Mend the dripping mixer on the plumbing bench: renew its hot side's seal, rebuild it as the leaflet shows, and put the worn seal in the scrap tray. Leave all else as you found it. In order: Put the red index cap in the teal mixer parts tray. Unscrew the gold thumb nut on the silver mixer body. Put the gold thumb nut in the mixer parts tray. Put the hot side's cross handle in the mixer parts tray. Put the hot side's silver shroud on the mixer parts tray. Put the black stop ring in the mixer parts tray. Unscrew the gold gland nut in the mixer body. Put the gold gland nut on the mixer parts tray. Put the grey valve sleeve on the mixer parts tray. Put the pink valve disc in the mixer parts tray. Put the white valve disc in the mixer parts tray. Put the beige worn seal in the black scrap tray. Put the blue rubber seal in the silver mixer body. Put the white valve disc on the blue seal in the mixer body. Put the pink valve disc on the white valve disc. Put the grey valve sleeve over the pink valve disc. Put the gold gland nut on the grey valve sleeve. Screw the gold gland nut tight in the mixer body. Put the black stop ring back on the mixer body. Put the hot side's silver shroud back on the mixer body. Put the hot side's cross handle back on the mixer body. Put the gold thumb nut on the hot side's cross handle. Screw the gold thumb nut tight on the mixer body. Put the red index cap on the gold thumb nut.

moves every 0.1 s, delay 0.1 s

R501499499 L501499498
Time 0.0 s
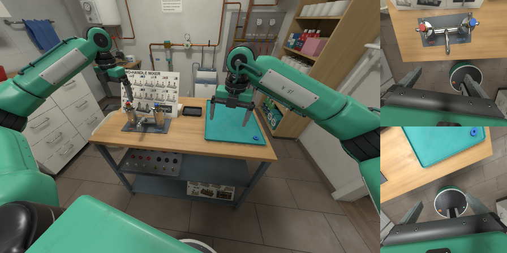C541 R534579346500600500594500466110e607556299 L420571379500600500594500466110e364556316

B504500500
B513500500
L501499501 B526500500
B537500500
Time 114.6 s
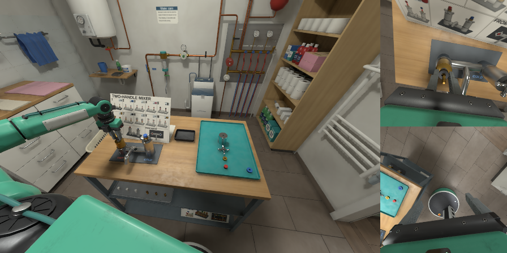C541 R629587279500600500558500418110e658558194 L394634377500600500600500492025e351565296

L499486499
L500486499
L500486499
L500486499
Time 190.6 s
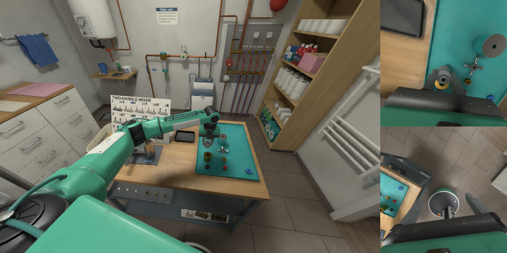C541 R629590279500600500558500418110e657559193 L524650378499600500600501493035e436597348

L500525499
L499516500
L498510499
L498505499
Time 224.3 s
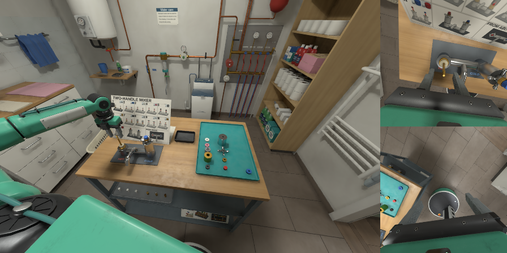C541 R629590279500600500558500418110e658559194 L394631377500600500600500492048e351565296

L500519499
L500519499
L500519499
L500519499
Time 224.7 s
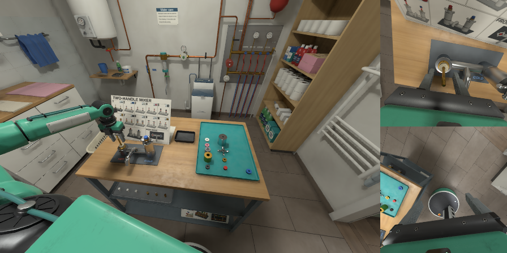C541 R629590279500600500558500418110e658559193 L395640377500600500600500492048e351567297

L500518499
L500513499
L500508499
L500504499
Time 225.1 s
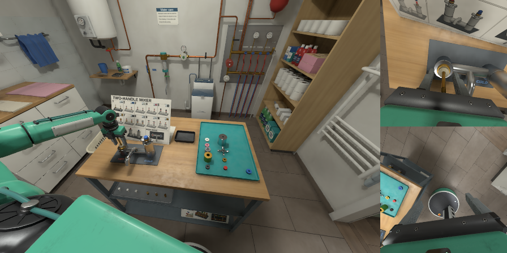C541 R629590279500600500558500418110e658559193 L394647377500600500600500492048e352568298

L500503499
hold
hold
hold
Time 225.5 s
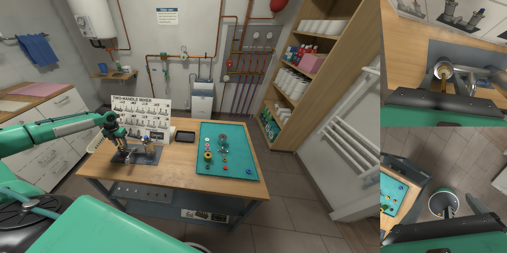C541 R629590279500600500558500418110e658559193 L394649377500600500600500492048e352569298

hold
hold
L501499499
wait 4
L500500499500500500494
hold
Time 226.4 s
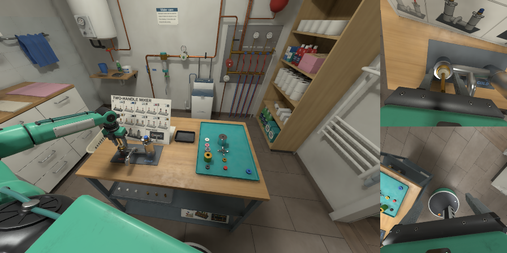C541 R629590279500600500558500418110e658559193 L395649377500600500600500492048e352569298

L500500499500500500494
hold
L500499498501500500494
hold
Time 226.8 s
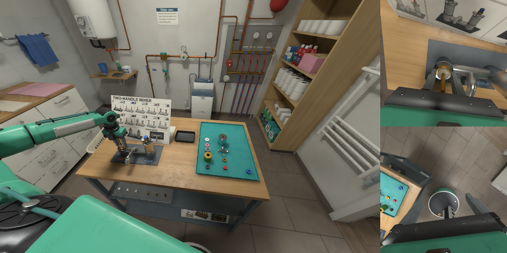C541 R629590279500600500558500418110e658559193 L395649377500600500600500492036e352569298

L501499499500500500494
hold
hold
hold
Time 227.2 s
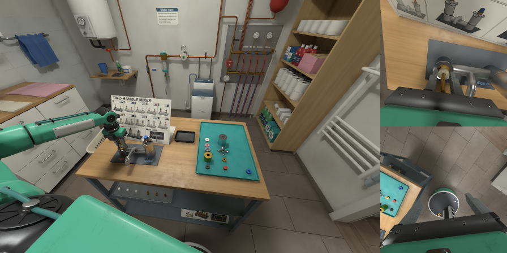C541 R629590279500600500558500418110e658559194 L395649377500600500600500493029e352569298

L500498499500500500494
L500497499
L500496499
L500495499
L501495499
L501496499
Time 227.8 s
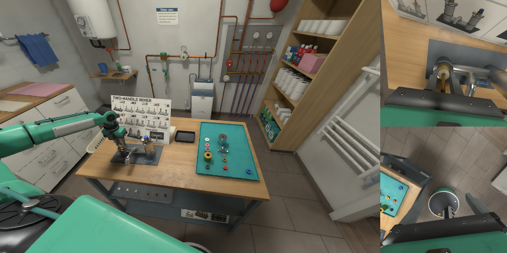C541 R629590279500600500558500418110e658559193 L395648377499600500600501493028e352569298

hold
hold
L501495499
L501491499
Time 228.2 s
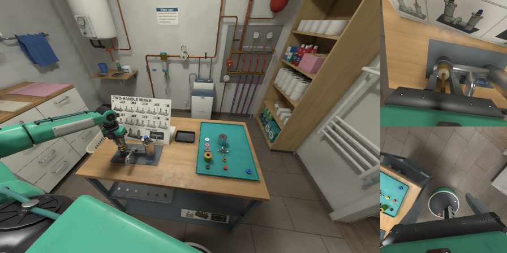C541 R629590279500600500558500418110e658559193 L395647377499600500600501493028e352569298

L500487499
L500486499
L500485499
L500486499
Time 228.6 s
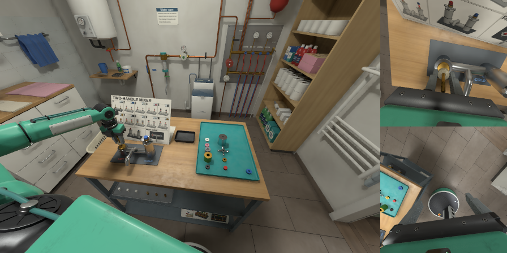C541 R629590279500600500558500418110e658559193 L395642377500600500600500493028e351568297

L500486499
L501486499
L500486499
L500486499
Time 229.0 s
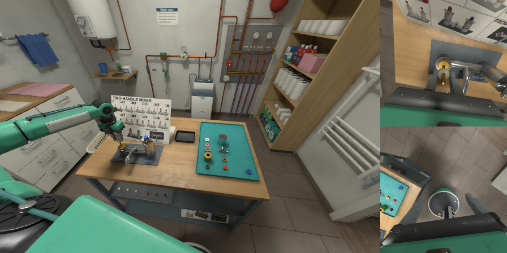C541 R629590279500600500558500418110e658559193 L395637377499600500600501493028e351567297

L500486498
L500486498
L500486499
L501486499
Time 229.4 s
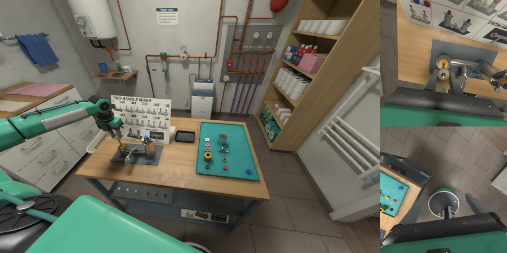C541 R629590279500600500558500418110e658559193 L395631377500600500600500493028e351565296

L500487499
L500486499
L500485499
L501483499
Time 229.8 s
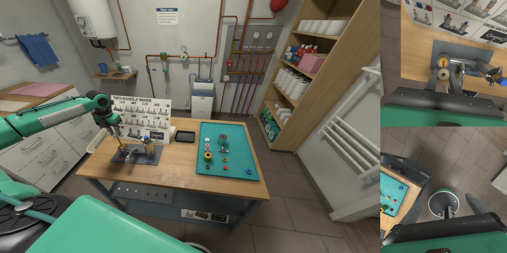C541 R629590279500600500558500418110e658559193 L395626377500600500600500493028e350565295

L505482499
L511482499
L521488499
L532494499
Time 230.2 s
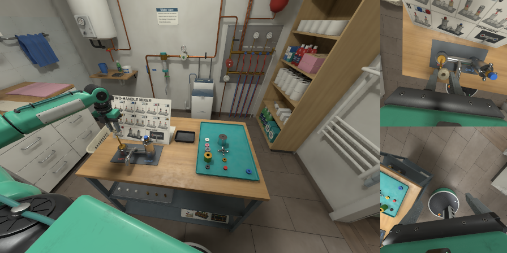C541 R629590279500600500558500418110e658559194 L398619377500600500600500493028e351565296

L543498499e512510523
L550499499
L554499499
L555500499
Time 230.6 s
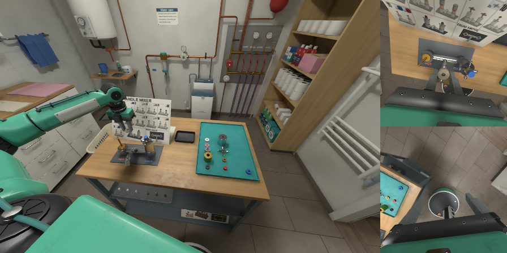C541 R629590279500600500558500418110e658559193 L417618377499600500600501493028e356569305

L555499500
L555500500e529514534
L555502503
L553504506
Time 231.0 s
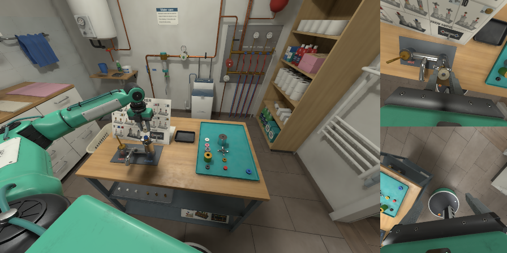C541 R629590279500600500558500418110e657559193 L441618378499600500600501493028e367576319

L550509512
L547513518
L542517523
L536520526501500499500
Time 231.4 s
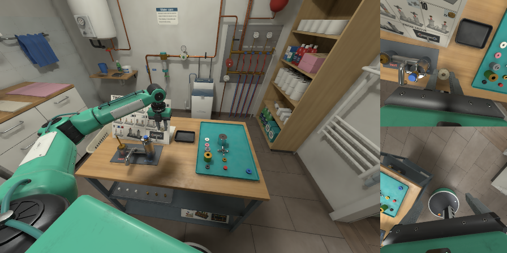C541 R629590279500600500558500418110e657559193 L462623384499600500600501493028e383582333

L532521528
L529521528
L528521528e537506516
L527522528
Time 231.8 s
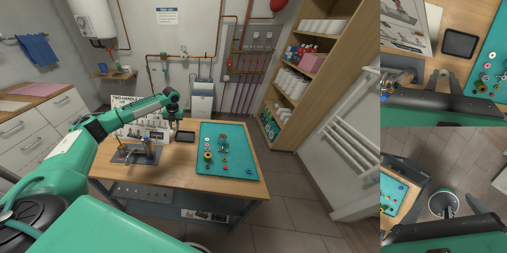C541 R629590279500600500558500418110e657559193 L476632396500600499600500493028e399587341

L527522528
L526524526
L522529522
L516535517
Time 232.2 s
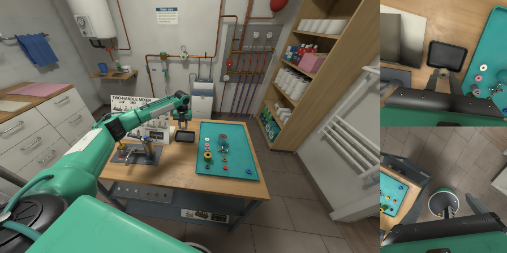C541 R629590279500600500558500418110e657559193 L488642408500600499600500493028e415590347

L508535510
L502531505
L499525502
L498521499
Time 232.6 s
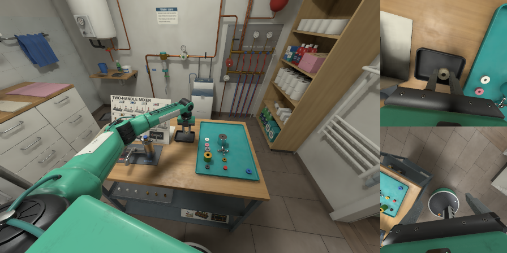C541 R629590279500600500558500418110e657559193 L492656412500600500600500493028e424595347

L499515499e505503499
L499509500
L499505499
L498505498
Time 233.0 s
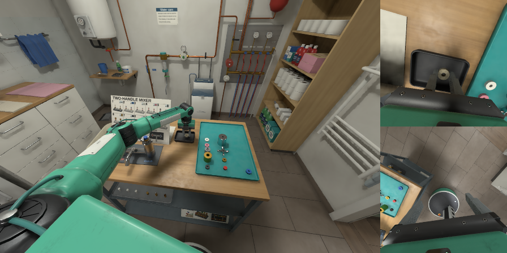C541 R629590279500600500558500418110e657559193 L492663412500600500600500493028e426598346

L498503499
L499503500
L500503499
L499503499
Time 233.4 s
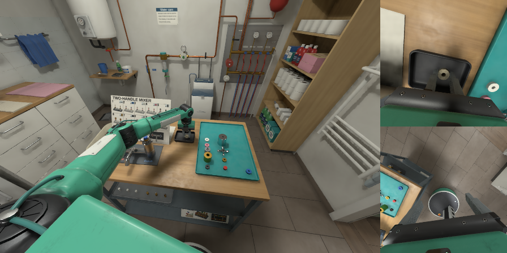C541 R629590279500600500558500418110e657559193 L492665412500600500600500493028e426599346

L499502499
hold
hold
L499500499500500500520
hold
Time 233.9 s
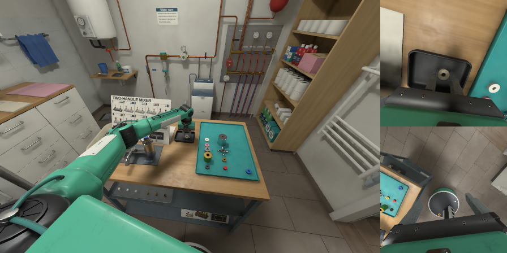C541 R629590279500600500558500418110e657559193 L492665412500600500600500493028e426599346

L499500500
hold
hold
hold
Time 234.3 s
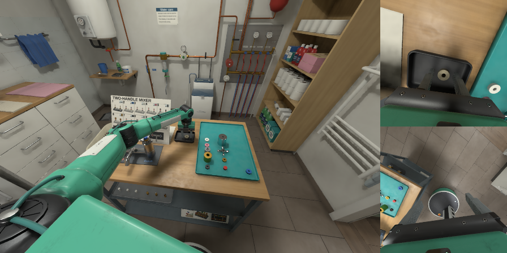C541 R629590279500600500558500418110e657559193 L492666412500600500600500493048e426599346

hold
hold
L498499499
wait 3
L499495500
L499490500
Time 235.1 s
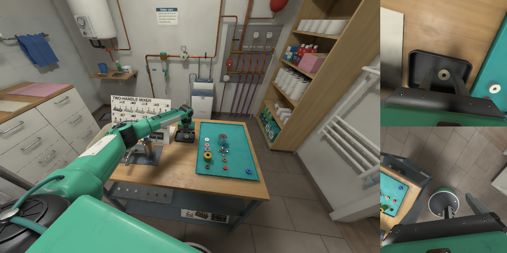C541 R629590279500600500558500418110e657559193 L492666412500600500600500493048e426599346

L499481499
L499473499
L500466499
L501463498
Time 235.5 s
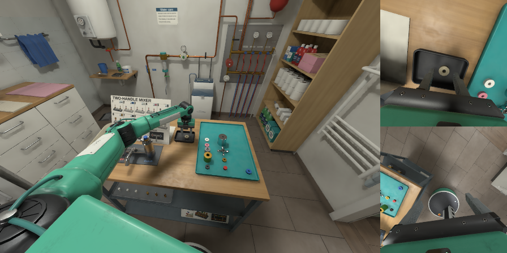C541 R629590279500600500558500418110e657559193 L491658412500600501600500493048e425597347

L506465494
L511470489e504487505
L520479482
L528488476
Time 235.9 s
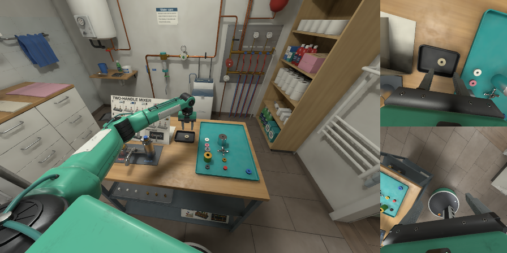C541 R629590279500600500558500418110e657559193 L494644410500600501600500493048e424591348

L536496471
L541499468
L543500467
L542500466500500500495e528504501
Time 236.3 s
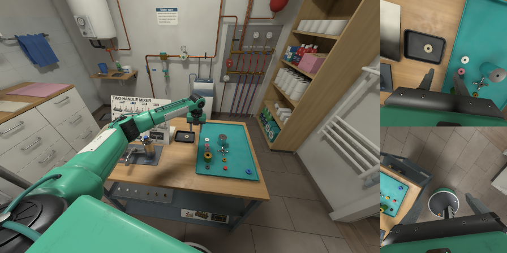C541 R629590279500600500558500418110e657559193 L509642398500600501600500493048e430593349

L541501465
L541501465
L542501465
L542501466e535504497
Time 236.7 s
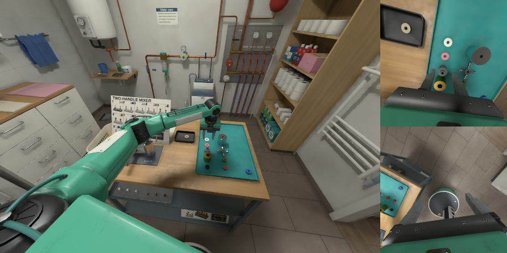C541 R629590279500600500558500418110e657559193 L528642384500600501600500493043e442595349

L542502465
L542501465
L541501466
L541501466e539501491
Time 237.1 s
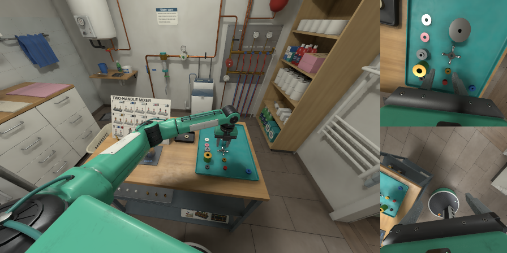C541 R629590279500600500558500418110e657559193 L546643369500600501600501493043e456597347

L542501466
L542501467
L539503468
L535505470
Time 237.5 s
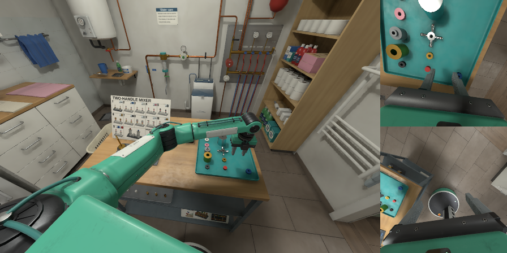C541 R629590279500600500558500418110e657559193 L565644355499600501600501493043e473597342

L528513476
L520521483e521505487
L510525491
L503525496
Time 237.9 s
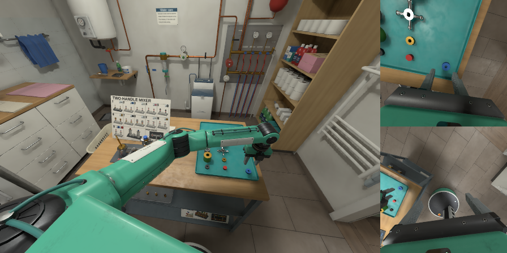C541 R629590279500600500558500418110e656559194 L578650345499600500600501493043e485599336

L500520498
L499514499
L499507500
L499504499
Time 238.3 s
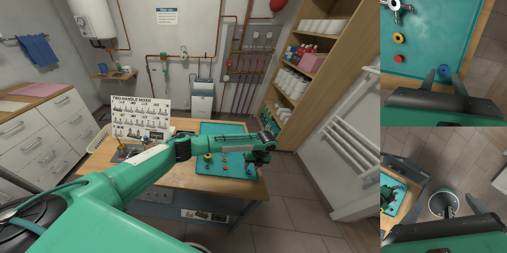C541 R629590279500600500558500418110e657559193 L579659344500600501600500493043e486603334

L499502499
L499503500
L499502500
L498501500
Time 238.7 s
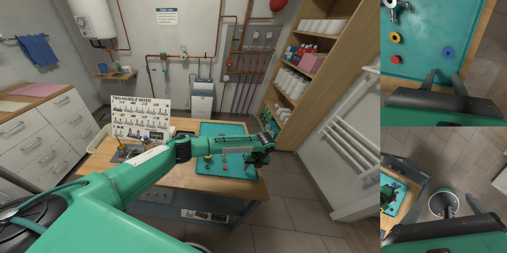C541 R629590279500600500558500418110e657559193 L579661344500600500600500493043e486604333

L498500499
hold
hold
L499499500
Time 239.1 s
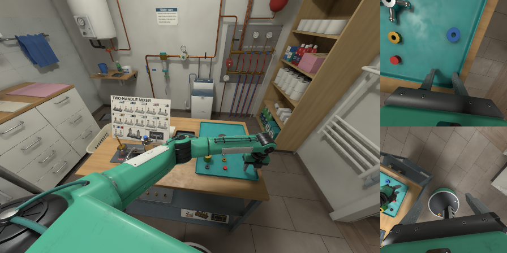C541 R629590279500600500558500418110e657559193 L579661344500600500600500493043e486604333

hold
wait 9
L499498501
L499498503500500500497
L500498506500500500507
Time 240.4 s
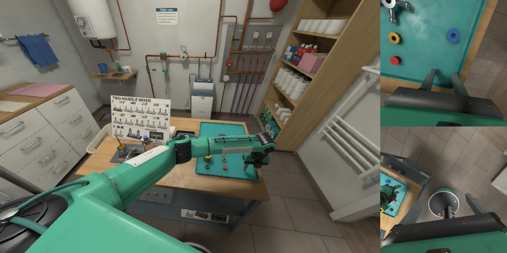C541 R629590279500600500558500418110e657559193 L579661345500600501600500493043e486604333

L500498509
L500497513
L501496517
L502496518
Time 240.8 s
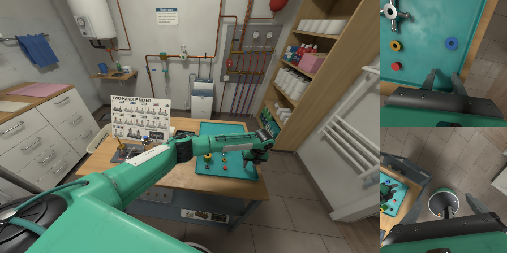C541 R629590279500600500558500418110e657559193 L579661350500600500600500493040e487603333

L502497519
L501499520
L501500520
L501500518
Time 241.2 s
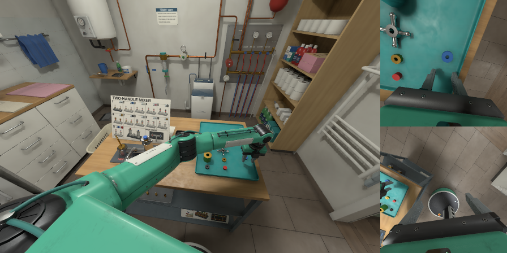C541 R629590279500600500558500418110e656559193 L581660359499600500600501493040e491600333

L501500517
L501501514
L500500511
L499500507
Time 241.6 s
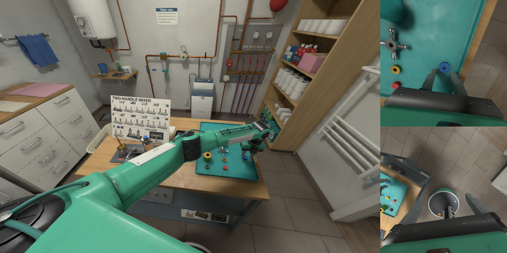C541 R629590279500600500558500418110e656559193 L582661365499600500600501493040e495597331

L499499504
L499499501
hold
hold
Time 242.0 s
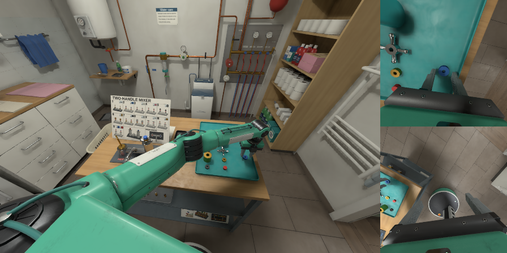C541 R629590279500600500558500418110e656559193 L582661367500600500600500493040e497596330

hold
hold
L498499499
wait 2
L498500499
L498502499
L498504499
L499504499
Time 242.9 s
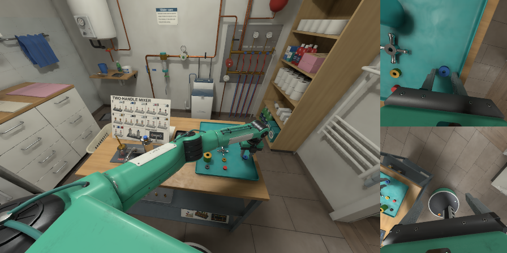C541 R629590279500600500558500418110e656559193 L582662367500600500600500493040e496597330

L499503499
L499503500
L498503500
L498503500
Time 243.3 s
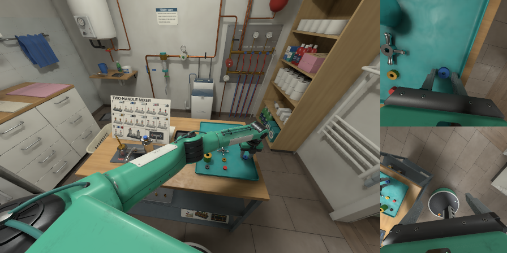C541 R629590279500600500558500418110e656559193 L582664367500600500600500493040e497597329

hold
hold
L499498499500500500494
hold
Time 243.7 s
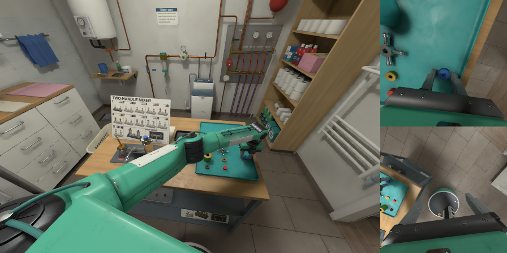C541 R629590279500600500558500418110e656559193 L582665368500600500600500493040e498598329

hold
L498499499500500500494
hold
L498499499500500499494
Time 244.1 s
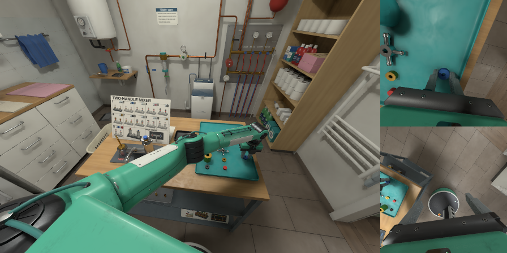C541 R629590279500600500558500418110e656559193 L582665368499600500600501493029e498597329

hold
L498499499500500500500
hold
hold
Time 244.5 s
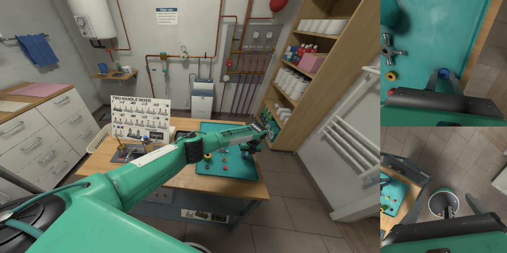C541 R629590279500600500558500418110e657559193 L582665368500600500600500493029e497598329

L499496499
L499492499
L498488499e500492503
L498485499
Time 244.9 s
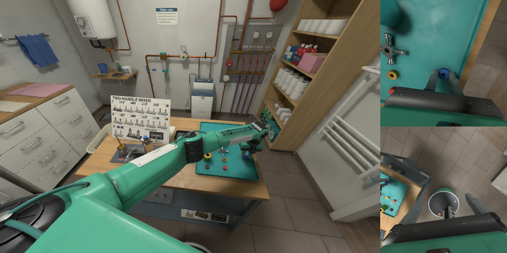C541 R629590279500600500558500418110e656559193 L582663367500600500600500493029e497597329

L498479499
L499473498
L497467499
L494464499
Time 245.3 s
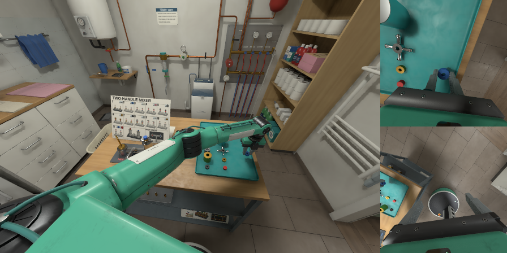C541 R629590279500600500558500418110e656559193 L582654367500600500600500493029e495594332

L486466500
L477473501
L465481502e465500520
L455486502
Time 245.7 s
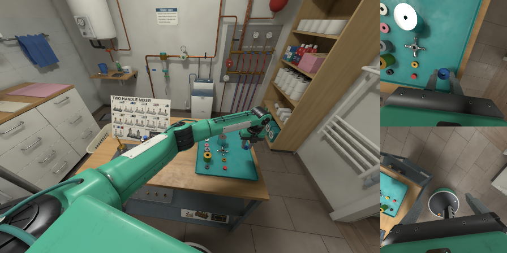C541 R629590279500600500558500418110e656559193 L575641368500600501600500493029e488590338

L448489502
L445490502
L444490502e449503512
L444490501
